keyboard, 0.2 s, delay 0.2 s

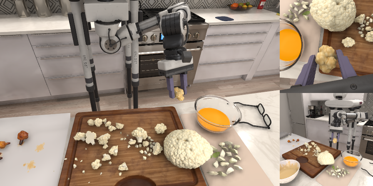R 141 365 466, 17 93 -33, -89 0 -45, 41. Camera 1451, 1 62 78, 100 -2 0

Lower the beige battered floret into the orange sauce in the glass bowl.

> d46 f5 w9 q4 x5
